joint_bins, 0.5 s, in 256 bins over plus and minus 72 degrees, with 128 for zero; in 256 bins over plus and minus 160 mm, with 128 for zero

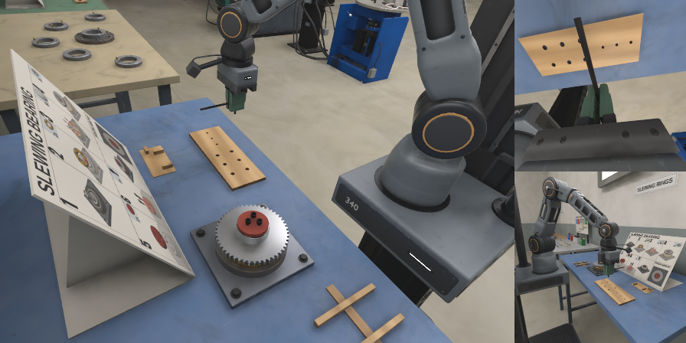R joints 58 22 106 0 51 -58, 290 -374 124, 0 -1 -100, -1 -100 1, 5. Torso joints 505. Base. Camera 652 214 482, -47 -61 -63, -83 55 8

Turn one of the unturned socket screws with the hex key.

104 113 145 128 126 152 1 128 128 128 128
